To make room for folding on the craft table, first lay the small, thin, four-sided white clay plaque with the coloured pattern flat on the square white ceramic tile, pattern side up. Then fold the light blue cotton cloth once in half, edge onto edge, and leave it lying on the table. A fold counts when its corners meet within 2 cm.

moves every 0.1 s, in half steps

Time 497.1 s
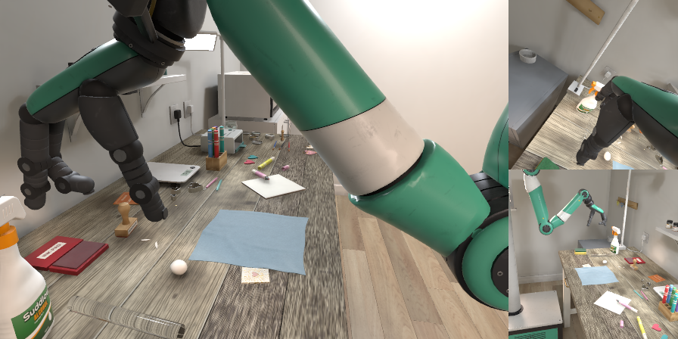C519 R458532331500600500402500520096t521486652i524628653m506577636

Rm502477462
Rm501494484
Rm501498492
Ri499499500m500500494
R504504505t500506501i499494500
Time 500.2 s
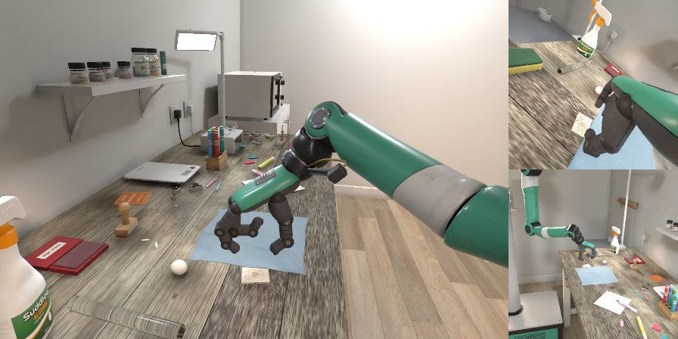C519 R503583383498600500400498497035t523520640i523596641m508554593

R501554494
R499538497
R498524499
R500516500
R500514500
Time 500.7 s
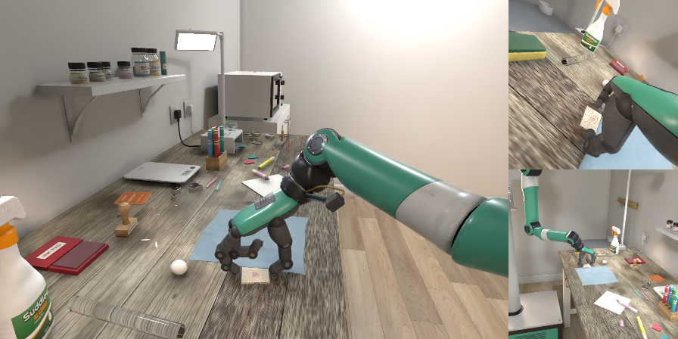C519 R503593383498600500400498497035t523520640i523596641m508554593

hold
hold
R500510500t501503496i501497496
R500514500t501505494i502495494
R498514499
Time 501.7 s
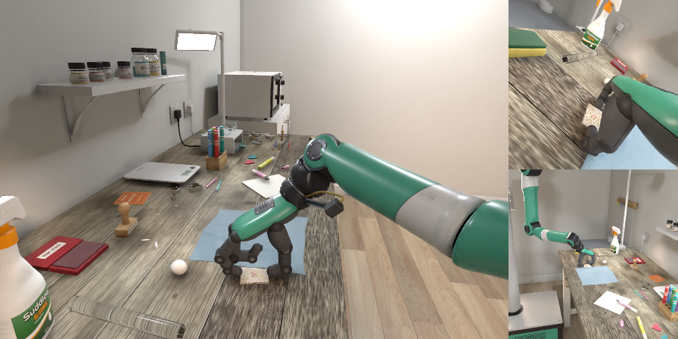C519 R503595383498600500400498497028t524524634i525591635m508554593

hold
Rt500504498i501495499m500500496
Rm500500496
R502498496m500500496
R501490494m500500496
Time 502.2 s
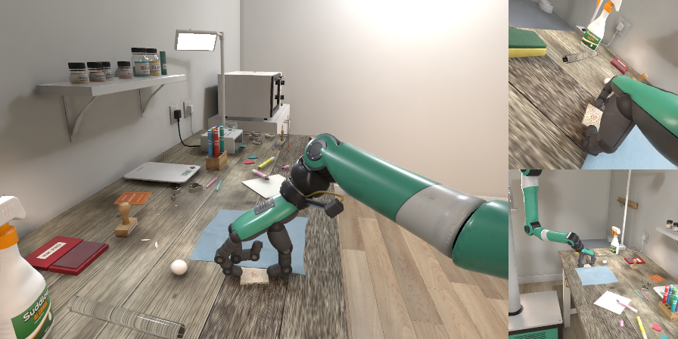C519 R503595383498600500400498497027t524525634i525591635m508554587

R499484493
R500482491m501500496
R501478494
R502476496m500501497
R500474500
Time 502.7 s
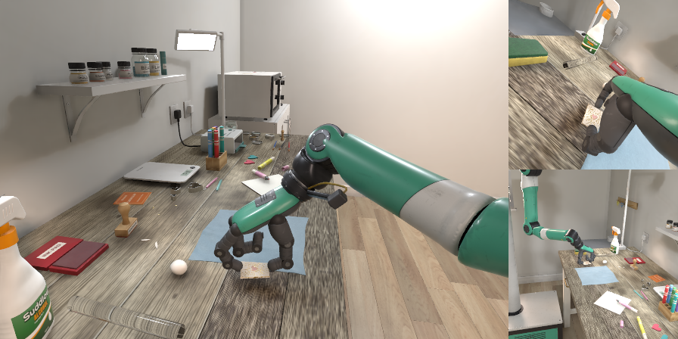C519 R503590381497600500400497497027t525525634i525591636m509554581

R500478500
R500486500
hold
hold
R501496510500502500500
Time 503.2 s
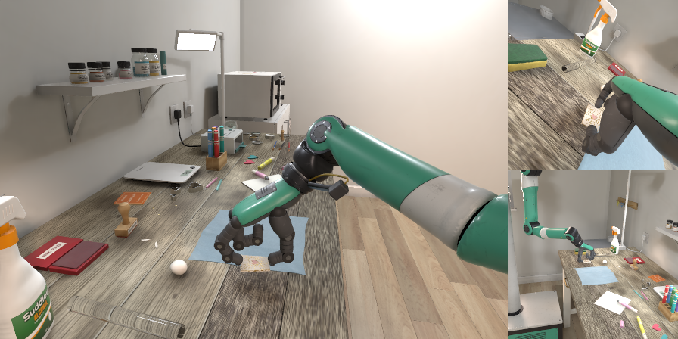C519 R503587381497600500400497497028t525525634i525591636m509555580

R505488521500506500500
R508480536500512500500
R512474552500516500500
R516472575500518500500
R519476586500520500500
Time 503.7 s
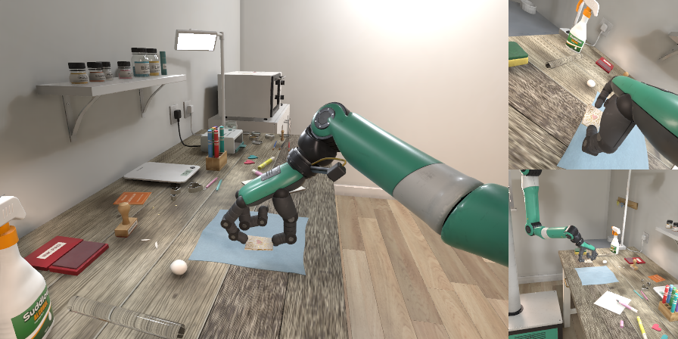C519 R506581393497600500400497509028t525525634i525591636m509555580

R516484579500526500500
R516492568501532498500
R518498576501536498500
R521502591503536499500
R522502598503536499500
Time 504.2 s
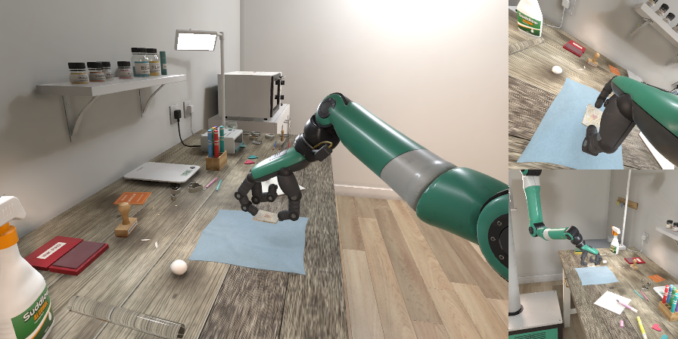C519 R510579413497600500406498534028t525525634i525591636m509555580

R522502601501536498500
R522502601503536499500
R522502601503536499500
R522502601503536499500
R522502601503536499500
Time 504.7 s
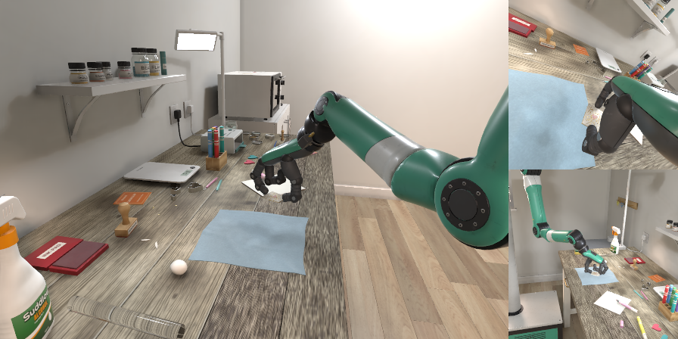C519 R517580441498600501423498564028t525525634i525591636m509555580

R523502599503536499500
R522502601503536499500
R522502601503536499500
R522504601503536499500
R522504598503536499500
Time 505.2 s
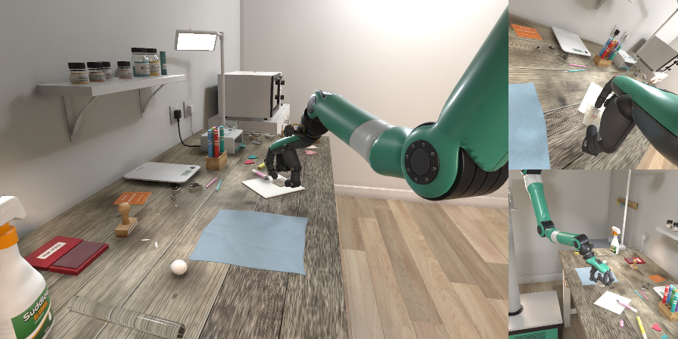C519 R524581471498600501451499587028t525525634i525591636m509555580

R519502590503534499500
R514502567505532498500
R508506543505528498500
R505514532503516499500
R506522535501506498500t499503498i501494498
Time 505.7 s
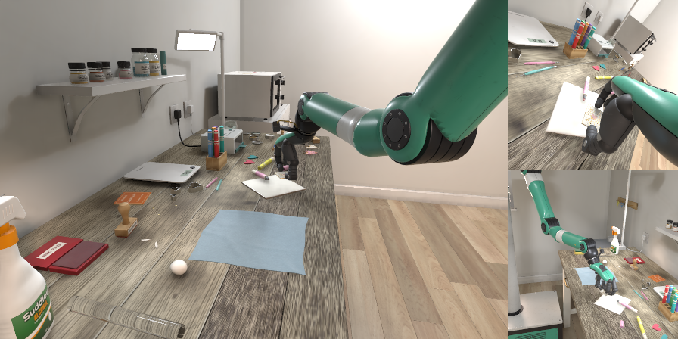C519 R527583488499600502475498597028t525525634i525591636m509555580

R506532531
R505538521
R501536510
R501526503
R501520498502500501500
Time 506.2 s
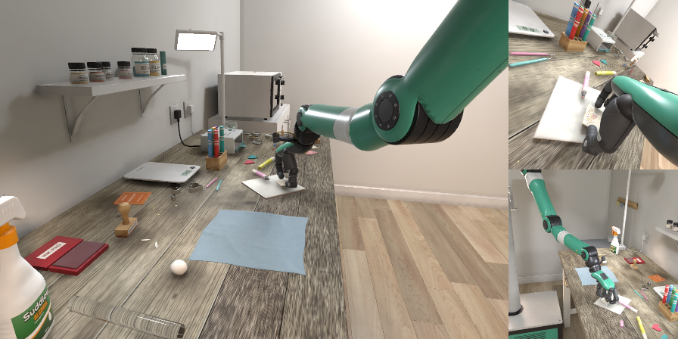C519 R528592494500600502476498597028t524525634i525591636m509555580

R500514500
R498508499
hold
hold
R500500500
Rt499502499i500495499
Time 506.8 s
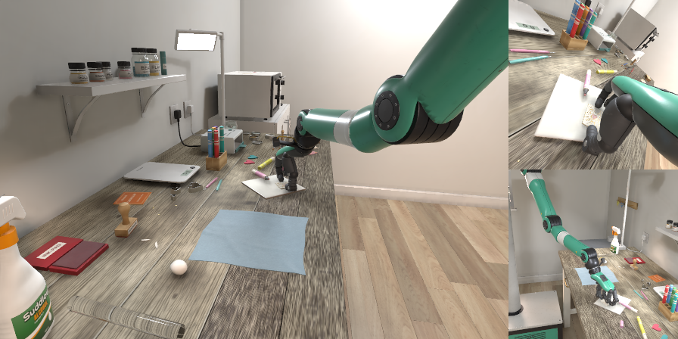C519 R528594493499600502476497597028t524525634i525591636m509555580

R500498500t500501500i500498500
Rt500499500i500501500
R500496500t500498500i500502500
R500494500t500497501i500503501
R500494500t499497503i499504504m500499504
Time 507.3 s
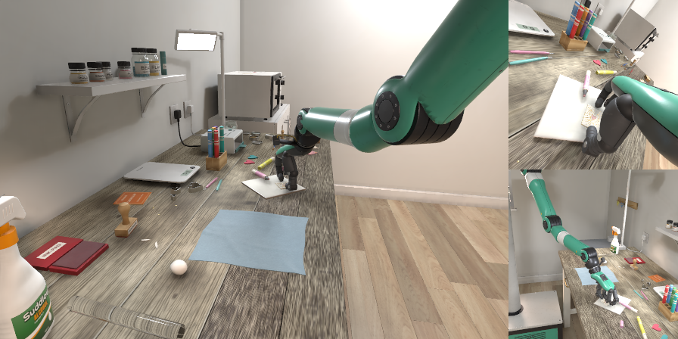C519 R528593494499600503476497597031t524523634i525593636m509555581

R500496500t499498503m500500507
Rt499499503m500500507
R500498500i499500501m500500507
Rm500500506
hold
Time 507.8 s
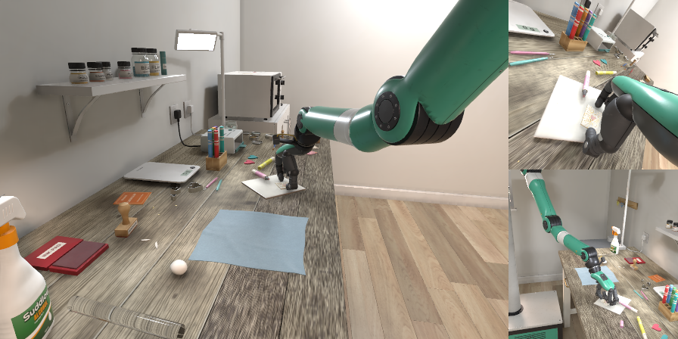C519 R528592494499600502476497597033t523521638i523596640m509554591

R500498500t500497504i499502504
R500490500t499498504i499503505m500500501
R500480500t498498504i499502504
R500464500t500499502
R500452500
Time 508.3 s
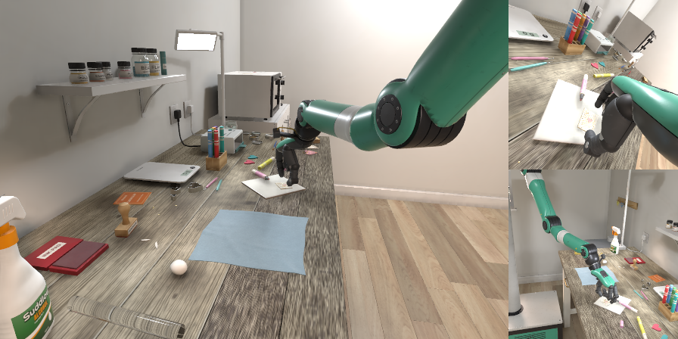C519 R528588494499600503476497597037t522519642i522598645m508554593

R500458500
R500472500
R500486500
hold
hold
hold
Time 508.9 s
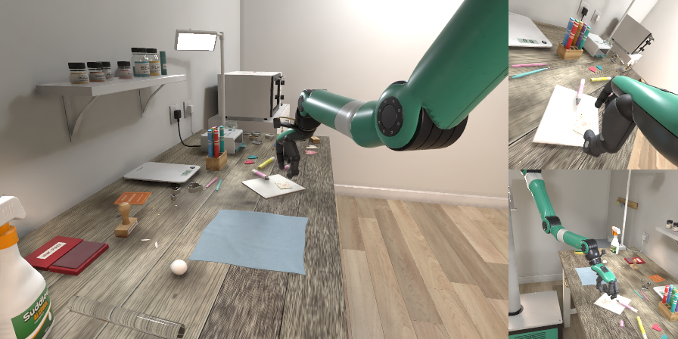C519 R528581493499600502476497597037t523518643i522598645m508554593

Rt500496503i500504503m500500505
Rt502487508i502514508m499504525
Rt499477510i504520510m497530551
Rt497474506i505522506m497558553
Rt499482502i506513502m498569535
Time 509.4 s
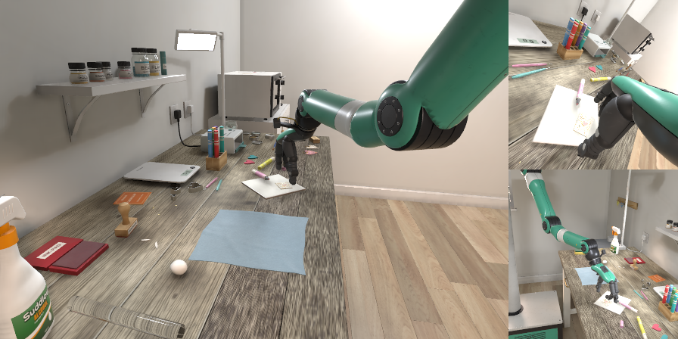C519 R528581493499600502476498597095t521492653i526624655m505593650

Rt501490499i504509499m500549512
Rt500496499m501525501
Ri501503499
R498498499t499503501i501498500m500497500
R494498494500498500500t499509501i500493500m500489500
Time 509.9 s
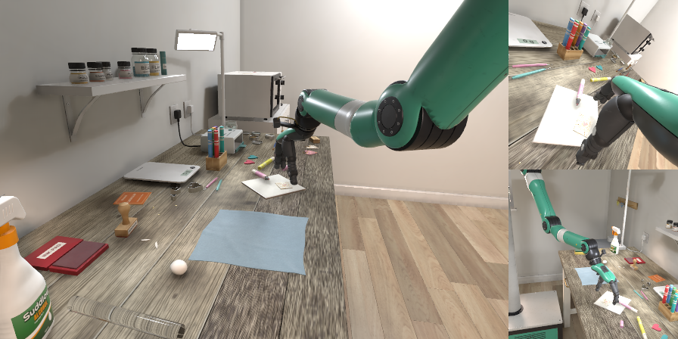C519 R528581493499600503476497597118t522487652i530624655m506627655

R489496487500492500500t500511501i500490500m500488500
R478492477500484500500t500511500m500488500
R468488467500476500500t500512500i500492499m500488500
R459486457500470500500t500512500i500489500m500488500
R453486452498464499500t500514500i500489500m500488500
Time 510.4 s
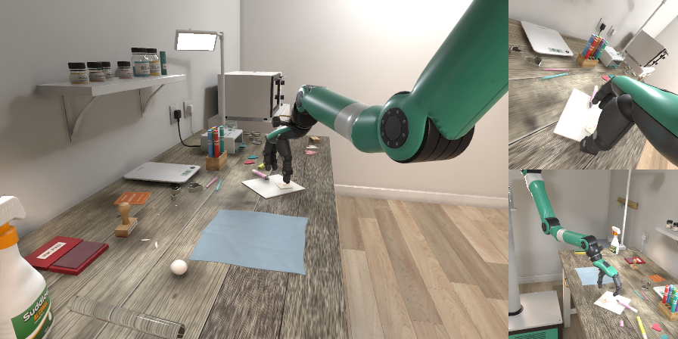C519 R520578485499600503456497590081t522507653i530609655m506608655

R449488447498462499500t500512500i500488500m500488500
R447490446499462502500t500511500i500489500m500488500
R448492444497462501500t500510500i500488500m500488500
R449494447497462501500t500509500i500488500m500494500
R447496446497460501500t500509500i500495500m500495500
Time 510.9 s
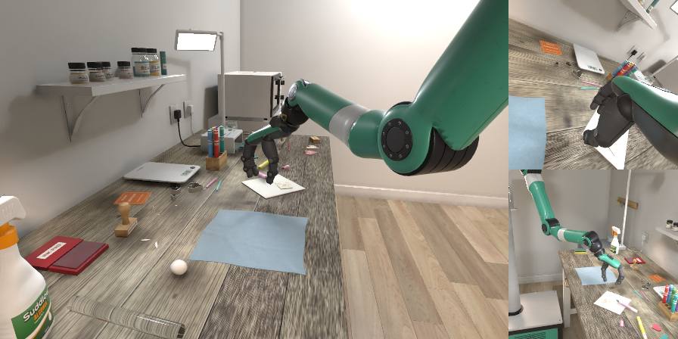C519 R506576470499600502427498569048t522523653i530591655m506592655

R447500446497460501500t500498500m500499500
R447502446497462501500t500501500i500497500m500496500
R448504444497462501500i500497500m500498500
R449504447497462501500t500502500i500498500m500499500
R451506448500462500500t500506499i500497499m500498499
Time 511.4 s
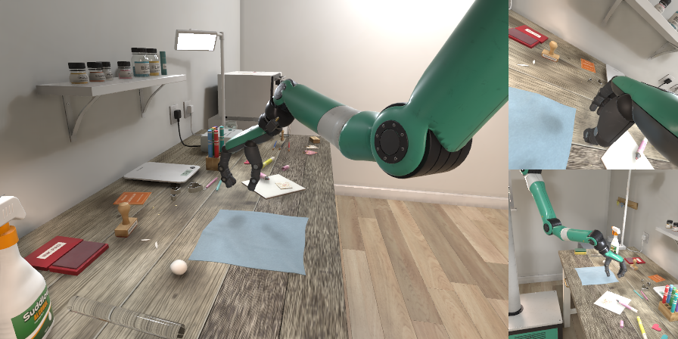C519 R492576455499600501408498538043t522524653i530588655m506589655

R457508454500466500500t500501500i501500500m500499500
R462510461497472501500t500503500i500498500
R473506474497482501500i500501500m500501500
R485504485497490501500t500501500
R493502492
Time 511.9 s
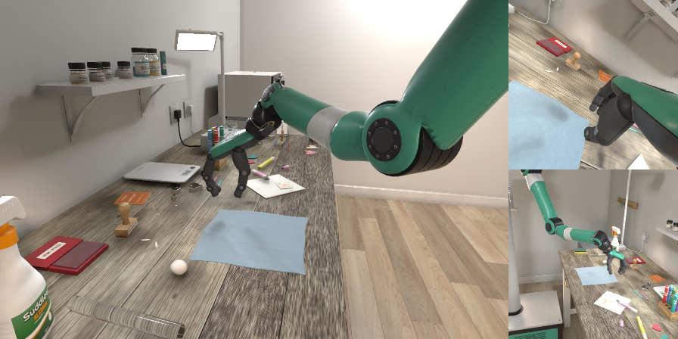C519 R485578447498600500402498520039t522528653i530587654m506588654

R498500499500498500500
R500498500
hold
R500500500
R500504500500498500500
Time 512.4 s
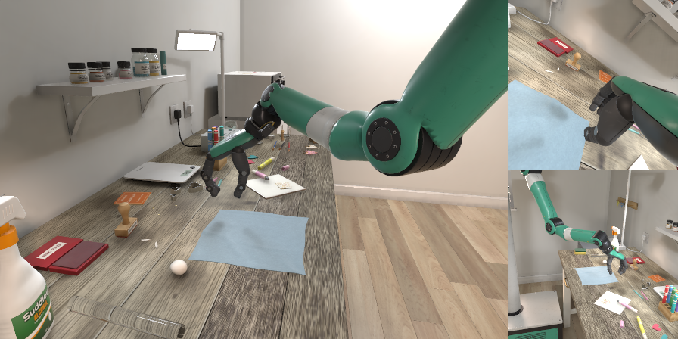C519 R484578447498600500402498519040t522528653i530588654m506589654

R501510503500494500500
R503522504500486500500
R503530504500482500500
R504534502500482500500
R503532504500486500500
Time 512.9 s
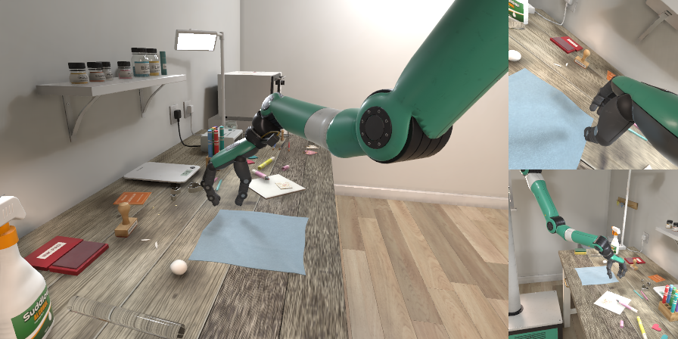C519 R485585448499600500400499507040t522528653i530588654m506589654

R502528501
R500522500500498500500
R500516500
R500512500
hold
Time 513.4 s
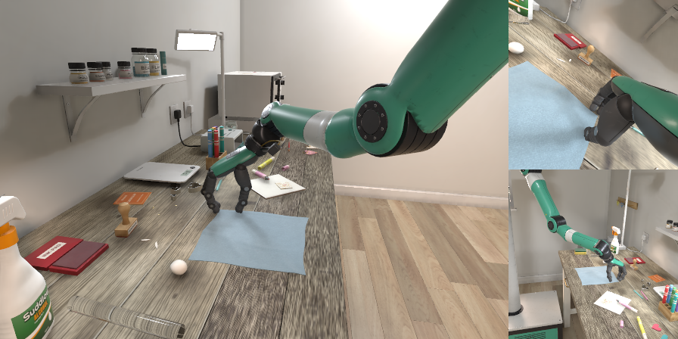C519 R485590448498600500400498503040t522528653i530588654m506589654

hold
Rt500502500i500498500m500498500
Rt500504500i500496500m500496500
hold
Rt500504500i500496500m500496500
Rt500504500i500496500m500496500
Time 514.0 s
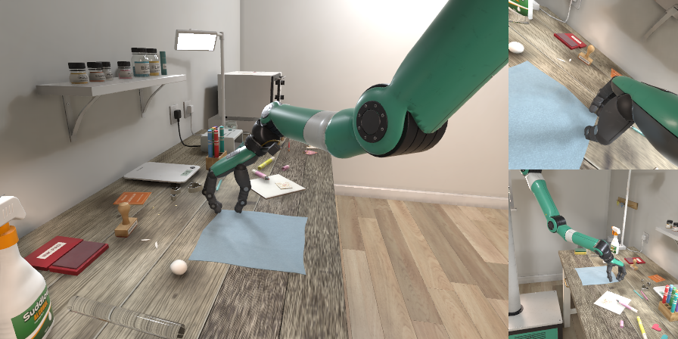C519 R485590448499600500400499504033t522530653i530583654m506584654

Rt500504500i500496500m500496500
Rt500504500i500496500m500496500
Rt500505500i500496500m500496500
Rt500505500i500496500m500496500
Rt500505500i500496500m500496500
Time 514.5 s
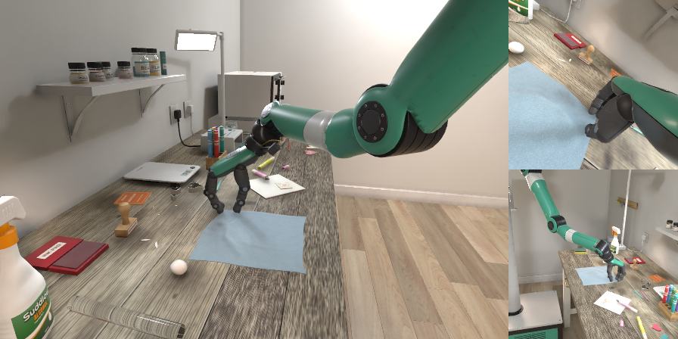C519 R485590448499600500400499504022t522534654i530577654m506578654

Rt500506500i500496500m500496500
Ri500496500m500496500
Rt500506499i500496500m500496500
Rt500507499i500496500m500496500
Ri500495500m500496500
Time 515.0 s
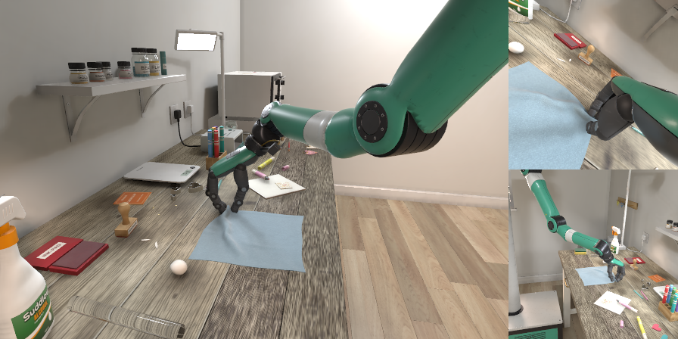C519 R485590448499600500400499503010t522541653i530571655m506572654

Ri500495500m500496500
Rt500504500i500495500m500496500
Ri500495500m500496500
Rt500504500i500495500m500496500
Rt500504500i500495499m500495500
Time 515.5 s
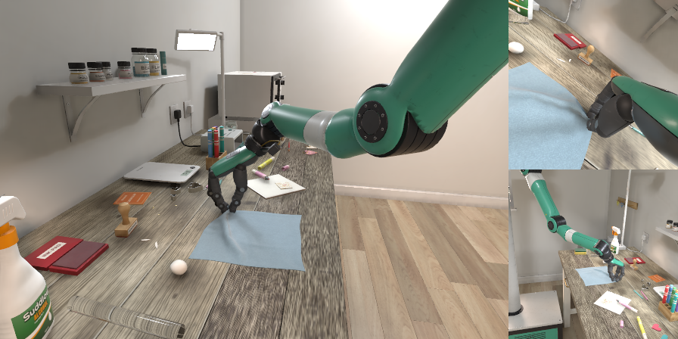C519 R485590448498600500400498504000t522545653i530565655m506566654

Rt500505500i500495499m500495500
Rt500506500m500495500
Rt500505499m500499500
Rt501513496i499490496m500497498
Rt501520493i499485494m500494497
Rt502522492i499484494
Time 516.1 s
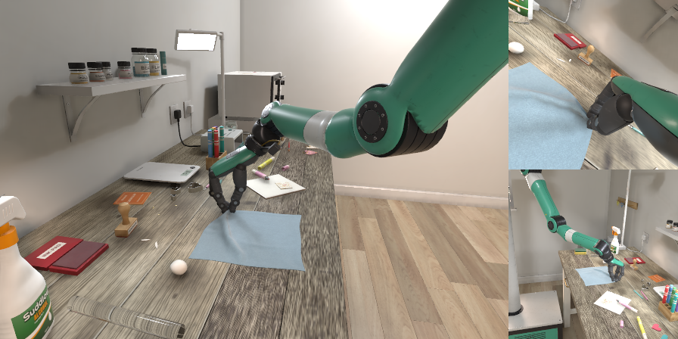C519 R485590448499600500400499504000t522547654i530565655m506561654

hold
hold
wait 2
R503498499499500502500
R505490498
R513474498502502505500
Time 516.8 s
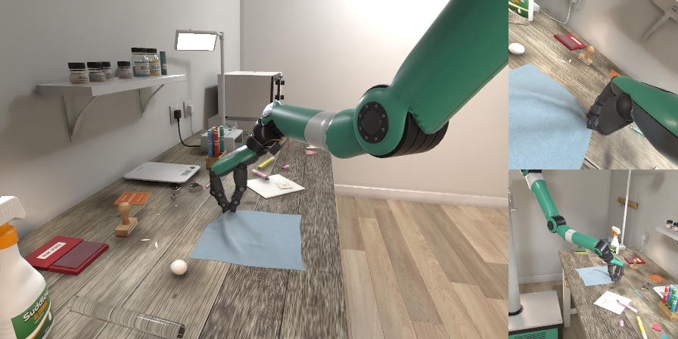C519 R486589448498600500400498503000t522547654i530563655m506559654

R517460498501502507500
R523458496500502509500
R524462497500502509500
R520472497
R513484498498500504500
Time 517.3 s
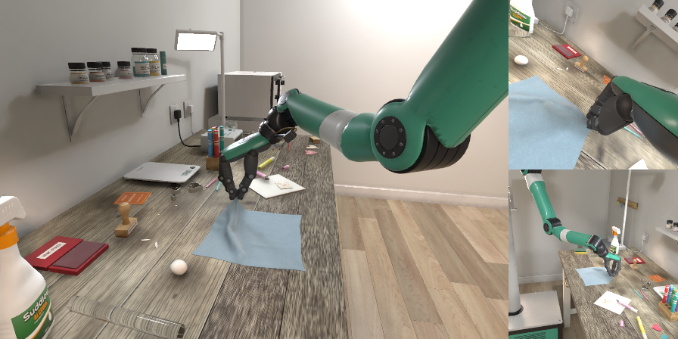C519 R491580448491600501401491505000t522547654i530563655m506559654

R505492498499500502500
hold
hold
hold
R507494499499500502500
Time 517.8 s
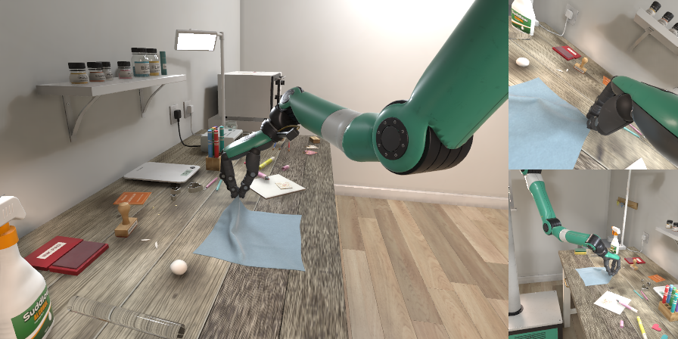C519 R492578447490599500401490505000t522547654i530563655m506559654

R518488496500502504500
R535482494501502507500
R548478492501502507500
R557478492501502510500
R560488490500502512500
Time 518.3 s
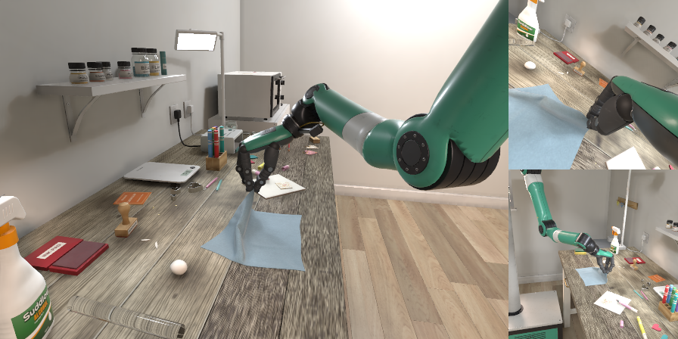C519 R501573446483599502402483507000t522547654i530563655m506559654

R563500489499502511500
R563512489499502511500
R558522490500502512500
R550528491501502510500
R538530493501502507500
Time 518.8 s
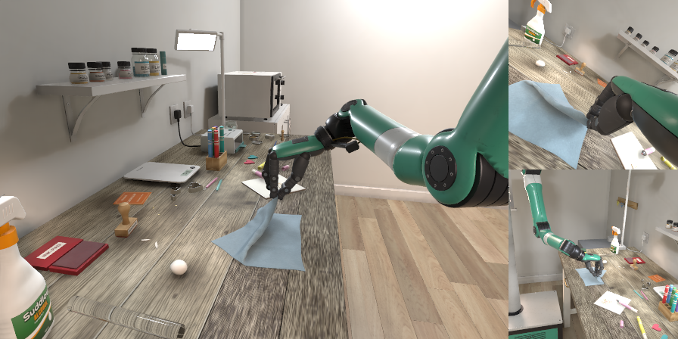C519 R517577443473596503404472509000t522547654i530563655m506559654

R527530496499502506500
R518530496499502506500
R515530497502502505500
R513526498502502505500
R510520499
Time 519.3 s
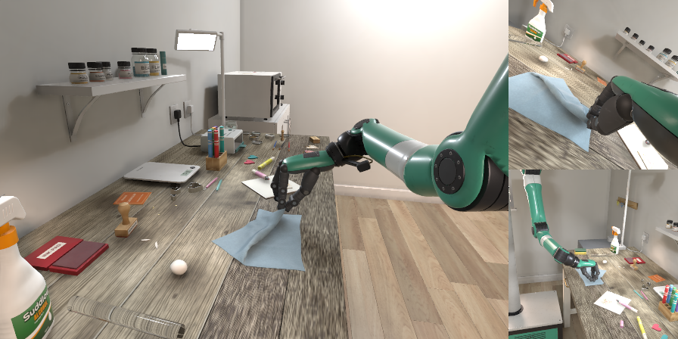C519 R523585442466594504407466511000t522547654i530563655m506559654

R504510500
hold
R500500500
hold
Rt502521493
Rt501514495i499493497m500502499
Rt500500498i500506500m500513501
